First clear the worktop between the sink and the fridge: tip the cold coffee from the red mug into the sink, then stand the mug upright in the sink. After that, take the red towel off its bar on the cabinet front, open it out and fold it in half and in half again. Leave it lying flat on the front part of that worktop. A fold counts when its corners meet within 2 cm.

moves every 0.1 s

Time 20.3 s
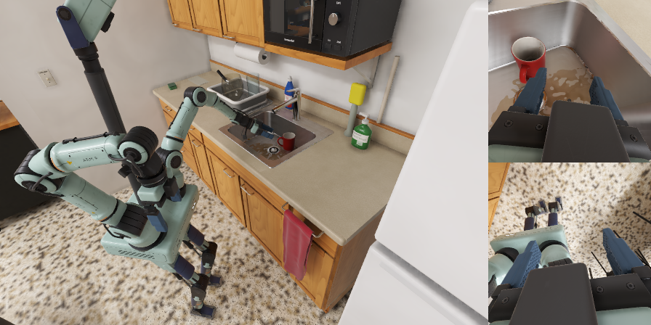C540 R436633356500600500485500401094e364593364 L524700551585551493495495400070e431620523

L510462431492500504500
L510464429492500504500
L508469427492501504500
L504476423492502503500
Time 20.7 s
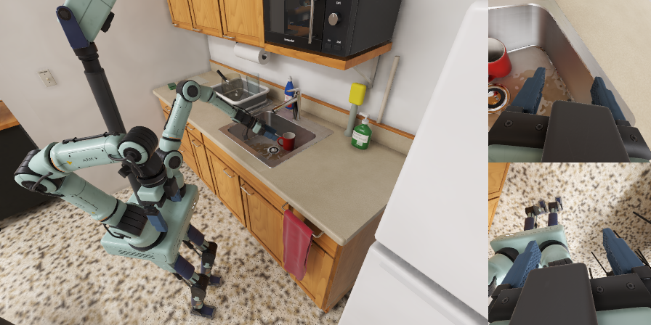C540 R436633356500600500485500401094e364593364 L526688528583554489496486401070e427608512

L501484418492504503500
L497490414492505503500
L496494412493505504500
L495496411493505504500
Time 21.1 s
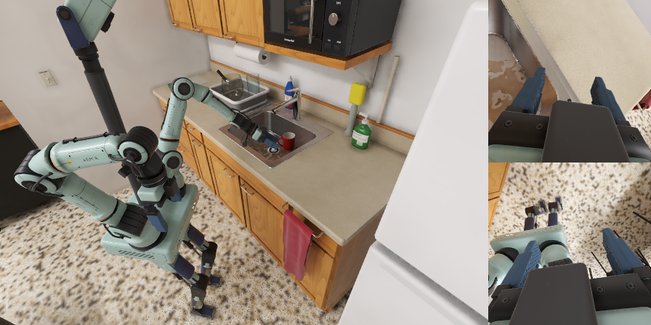C540 R436633356500600500485500401094e364593364 L525684500580556480492477403070e423601504

L495497411493506504500
L494498411492506503500
L492500412492506503500
L489505414494506503500
